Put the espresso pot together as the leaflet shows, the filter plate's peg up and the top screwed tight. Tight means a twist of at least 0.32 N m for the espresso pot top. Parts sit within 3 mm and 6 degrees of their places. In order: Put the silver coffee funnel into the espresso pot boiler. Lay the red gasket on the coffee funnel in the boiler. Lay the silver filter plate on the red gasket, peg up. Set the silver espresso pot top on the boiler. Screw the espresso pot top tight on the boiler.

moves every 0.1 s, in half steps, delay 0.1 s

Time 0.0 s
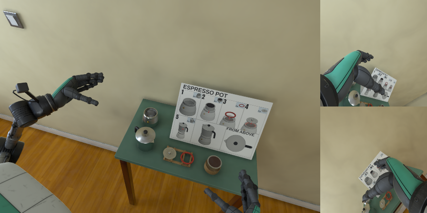C548 R549634295458503591591496542096t515488623i521606624m504606625r487607622l472604602e521696189 L452615365599512506504513401096t515512623i521394624m504394625r487393622l472396602e356682342

hold
R499492499 L499492499e511502500
R497474497e500474492 L497476497e530500498
R499456496501500499500e500450486 L497456494501500499500e542488494
R499446496e501438484 L497444494e544478492
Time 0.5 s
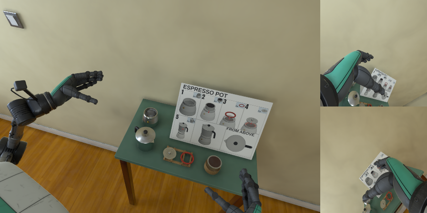C548 R549630295458503591591496542096t515488623i521606624m504606625r487607622l472604602e521694188 L452612365599512506504513401096t515512623i521394624m504394625r487393622l472396602e358682342

R500446497e503436486 L499444499e545472493
R500452500e503442489 L501452501e542474491
R501464504e497448489 L503464506e539482482
R503480506499500501500e491460489 L504482504499500501500e533494474
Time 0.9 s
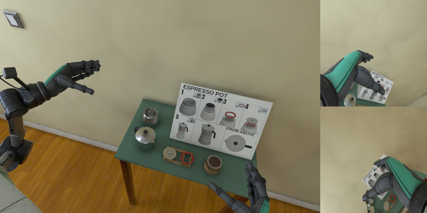C548 R549620294458503591591495542096t515488623i521606624m504606625r487607622l472604602e522682185 L452601364599511506504513401096t515512623i521394624m504394625r487393622l472396602e367677341

R503496503e494478492 L501496504e527504481
Le515508493
hold
hold
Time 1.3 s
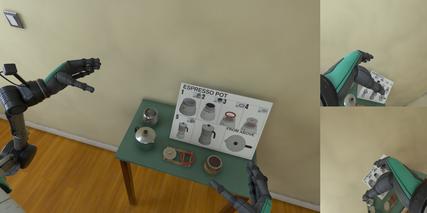C548 R549619295458503591591496542096t515488623i521606624m504606625r487607622l472604602e520677184 L452601365599512506504513401096t515512623i521394624m504394625r487393622l472396602e372677337

hold
hold
B503499503
B509498507
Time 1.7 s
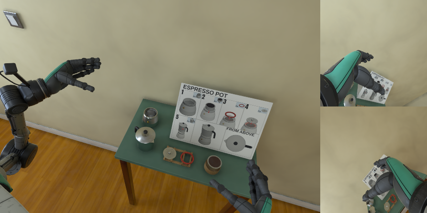C548 R549619295458503591591496542096t515488623i521606624m504606625r487607622l472604602e521677184 L452600365599512506504513401096t515512623i521394624m504394625r487393622l472396602e372677337

B516497512
B522496517
B528494523
B534493527
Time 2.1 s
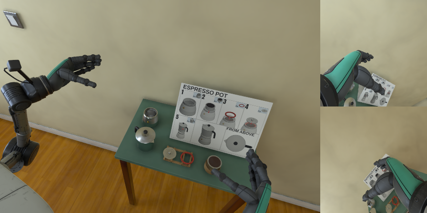C548 R552619304455503589589496545096t515488623i521606624m504606625r487607622l472604602e526677191 L452600370599512510508513401096t515512623i521394624m504394625r487393622l472396602e374677340

B538493530
B541493533
B544492536
B546491537
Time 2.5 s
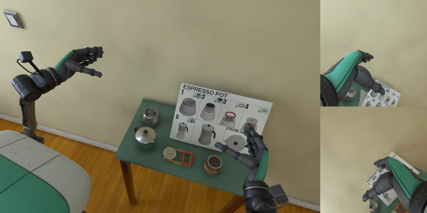C548 R558619326447503585585496553096t515488623i521606624m504606625r487607622l472604602e541677209 L452600383598512518517513402096t515512623i521394624m504394625r487393622l472396602e376677346

B547491537
B546492536
B545492535
B542492533
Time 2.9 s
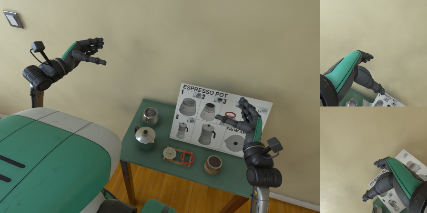C548 R562619353439503579579496561096t515488623i521606624m504606625r487607622l472604602e557677235 L451600399595512528526513404096t515512623i521394624m504394625r487393622l472396602e379677354

R496498499 B538493531
L500498497 B533494527
B528495523
B522495518
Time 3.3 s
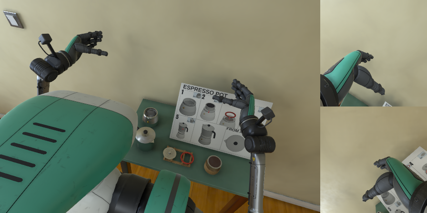C548 R563619375433503574574496567096t515488623i521606624m504606625r487607622l472604602e568677258 L449601412593512536534513407096t515512623i521394624m504394625r487393622l472396602e381677361

B516497512
B509498507
hold
hold
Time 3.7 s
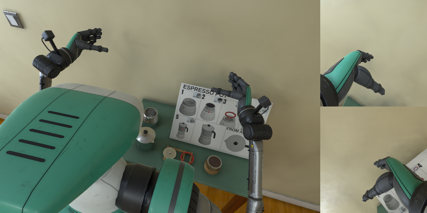C548 R563619383430503572571496570096t515488623i521606624m504606625r487607622l472604602e572677268 L448601417592512538537513408096t515512623i521394624m504394625r487393622l472396602e381677364

hold
hold
hold
hold
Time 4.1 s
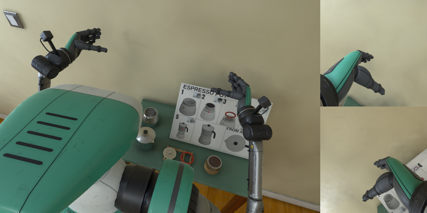C548 R562619382430503572572496570096t515488623i521606624m504606625r487607622l472604602e572677268 L447600416592512539537513408096t515512623i521394624m504394625r487393622l472396602e381677364

R497496500501498501500
R490486499504496507500
R482472499507492518500e504494504
R473458499512486528500e509490505
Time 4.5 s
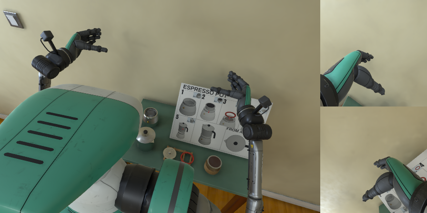C548 R561617382429499570570497571096t515488623i521606624m504606625r487607622l472604602e572677269 L447600416592512538537513408096t515512623i521394624m504394625r487393622l472396602e381677364

R467444499516480538500e511486508
R463432495519476549500e513488512
R462420491520470560500e514484514
R464412485518464570500e516480515
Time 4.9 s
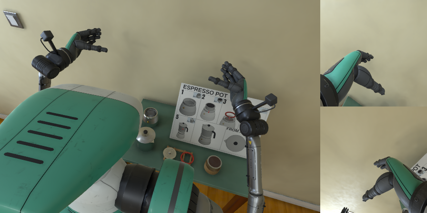C548 R554604381424471558559507580096t515488623i521606624m504606625r487607622l472604602e574675270 L447600416592512539537513408096t515512623i521394624m504394625r487393622l472396602e381677364

R474404481517460580500e517476517
R487406479516454590500e517474517
R504410479513450599500e520472517
R524418484509446606500
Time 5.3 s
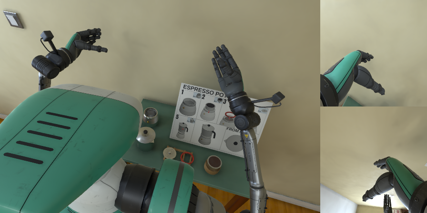C548 R550584377441425532524521595096t515488623i521606624m504606625r487607622l472604602e578670273 L447600416592512539537513408096t515512623i521394624m504394625r487393622l472396602e381677364

R542432491505442613500
R559448502504442620500
R568472513498442623500
R558496526491442613500e516462510
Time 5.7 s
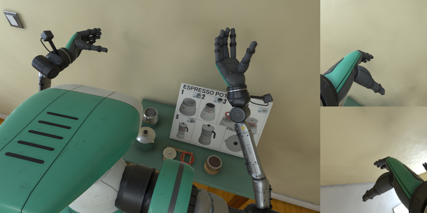C548 R562570375505402517469515594096t515488623i521606624m504606625r487607622l472604602e582663277 L447600416592512539537513408096t515512623i521394624m504394625r487393622l472396602e381677364

R540516536485442602500e514462508
R525528543481444598500e516458504
R518542548478448598500e513460507
R512554548475454598500e513460504
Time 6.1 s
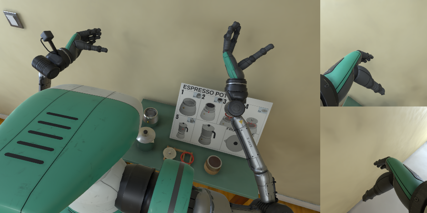C548 R572575384558429540434487574096t515488623i521606624m504606625r487607622l472604602e585656279 L447600416592512539537513408096t515512623i521394624m504394625r487393622l472396602e381677364

R507570545471460597500e510462501
R499580538469466595500e510462496
R495586531468472594500e508462494
R493598521465480594500e507468493
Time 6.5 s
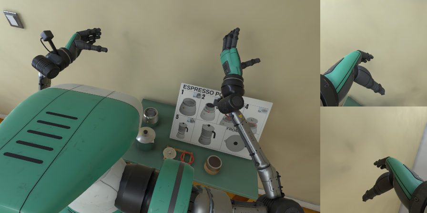C548 R574591393574485566436454562096t515488623i521606624m504606625r487607622l472604602e587648279 L447600416592512539537513408096t515512623i521394624m504394625r487393622l472396602e381677364

R493602513462490591500e507470493
R490604502461496587500e504470493
R486600492462502580500e503474494
R481594482462506574500e503476491
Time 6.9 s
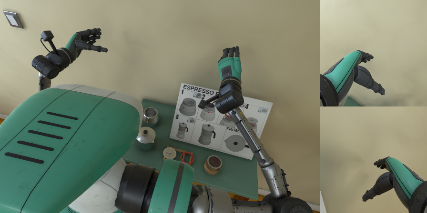C548 R572614395559546566465440572096t515488623i521606624m504606625r487607622l472604602e588642278 L447600416592512538537513408096t515512623i521394624m504394625r487393622l472396602e381677364

R480584475464508566500e500480494
R478574471466510559500e500480494
R478564468468510550500e500486494
R481550468471512542500e501490496
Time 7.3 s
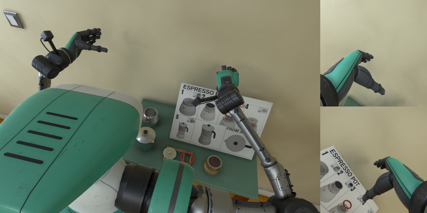C548 R566632390534581548495450587096t515488623i521606624m504606625r487607622l472604602e589638276 L447600416592512538537513408096t515512623i521394624m504394625r487393622l472396602e381677364

R482542472475510534500e501494496
R484532476481510529500e500492497
R488522480485508522500e500494497
R494514486489504514500
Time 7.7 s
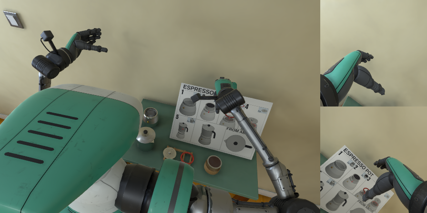C548 R562641384517593533512465593096t515488623i521606624m504606625r487607622l472604602e589636275 L447600416592512538537513408096t515512623i521394624m504394625r487393622l472396602e381677364

R498508493
hold
hold
R499498501
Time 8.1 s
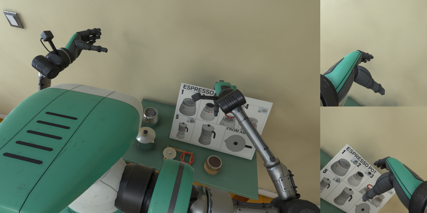C548 R562642382513595529514469594096t515488623i521606624m504606625r487607622l472604602e589635274 L447600416592512538537513408096t515512623i521394624m504394625r487393622l472396602e381677363

hold
hold
Rr500499500
Ri501500500m501500500r500480501l501492504
Ri502500500r501448487l503463506
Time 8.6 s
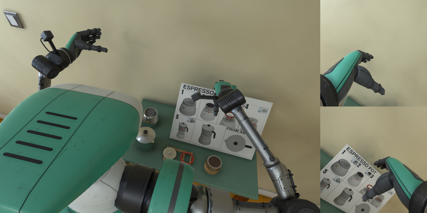C548 R562642383513595529514469594096t515488623i521606624m504606625r487606622l472604602e589635275 L447600416592512538537513408096t515512623i521394624m504394625r487393622l472396602e381677363

Ri502500500m502500500r502438457l507439486
Rr502460448l506448460
Rr502487462l504475456
Rr501499488l500497475
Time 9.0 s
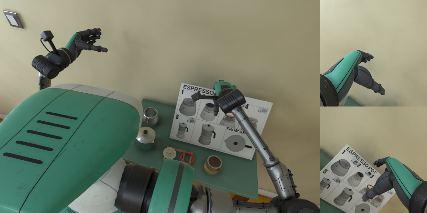C548 R562642383513595529514469594096t515488623i523606624m506606625r489541582l478542588e589635275 L447600416592512538537513408096t515512623i521394624m504394625r487393622l472396602e381677363

Rr500500498l500500492
R500500497t500502501i500497501m500497500r500500497l500501495 L500502500
R503508486497498500500t500503501i500495501m500498500 L507514504500502500500
R505518472497496500500t500509502i500493502m500496500r500500497l501500497 L516530510500506500500
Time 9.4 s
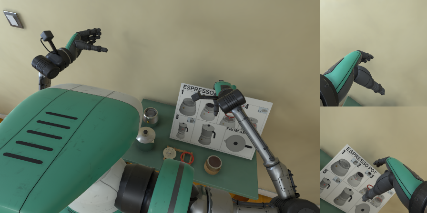C548 R562642382513595529514469594096t515488623i523605624m506606625r490540568l479539562e589635274 L447600416592512538537513408096t515512623i521394624m504394625r487393622l472396602e381677363

R508532452494490500500t500503501i501496500m500496500r500500499l501500499e478420407 L526552516499512501500
R510544438492486500500t500505500i501496500m500495500e461398388 L533572521497518503500
R514556425487480502500t500503499i500497499m500495500e446402386 L539590526496522504500
R515564420486476503500t500503500m500495500 L542596529497528506500
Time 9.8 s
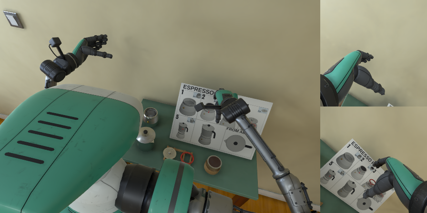C548 R563649374512596526509473596090t515494625i524597626m506601625r490540566l479539559e585621259 L452610419594513531530512405096t515512623i521394624m504394625r487393622l472396602e382684358

R515574420485472505500t500503500i500498500m500497500 L542604529497532506500
R516580423482470505500t500501500i500499500m500498500 L539606529496534504500
R516586432482470505500 L537608528496536504500
R514592442482470505500i500501500 L534608528496538507500
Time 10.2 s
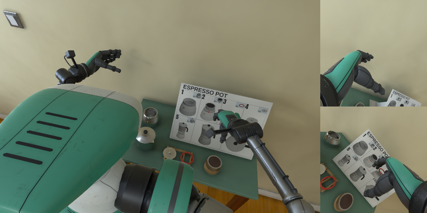C548 R565663358506598518491483598082t515499625i524595625m506596625r490540566l479539559e574610242 L461630423598517511509511401096t515512623i521394624m504394625r487393622l472396602e381689349

R510598452482470505500i500501500 L530608526496538507500
R506600462483472503500 L527606524496538507500
R505594474487478502500 L526608522496538507500
R504584484489484500500 L523610519496538507500
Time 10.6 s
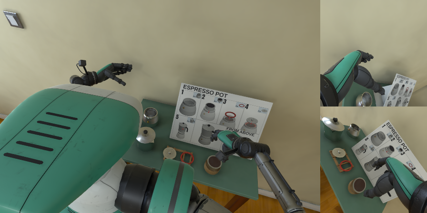C548 R567682347500600507473493596082t515498624i524595625m506595625r490540566l479539559e574612241 L467652427596521484482508402096t515512623i521394624m504394625r487393622l472396602e380689348

R501562493 L519612518496536507500
R500542497497496500500 L519614515497534506500
R500520500500498500500 L516614512497532506500
L513612510497530506500
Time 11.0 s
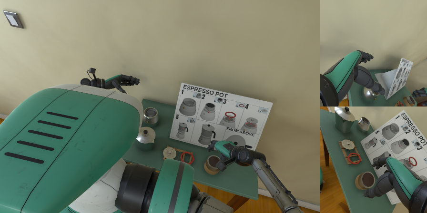C548 R568695345499600502465498594082t515498624i524595625m506595625r490540566l479539559e577615245 L471675430588524460458504410096t515512623i521394624m504394625r487393622l472396602e387690353

R501500499 L507602507497524506500
L506588506499518504500
L501566504500512503500
L501544501500508503500
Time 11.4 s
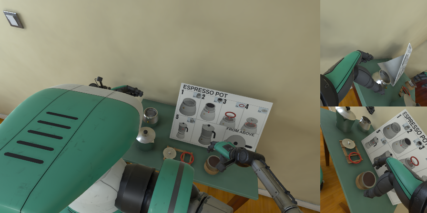C548 R568696345499600502465498594082t515498624i524595625m506595625r490540566l479539559e577616245 L473696430579525444442501419096t515512623i521394624m504394625r487393622l472396602e395688358

L500524500
hold
hold
hold
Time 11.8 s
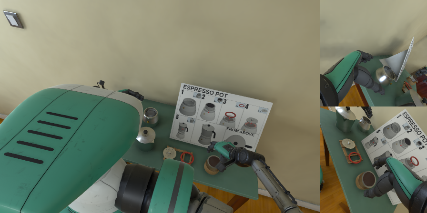C548 R568696345499600502465498594082t515498624i524595625m506595625r490540566l479539559e577616245 L473702430577526441439500421096t515512623i521394624m504394625r487393622l472396602e398687360

R504508510
R507518518
R507530518
R504536510t500503500i500497500m500497500
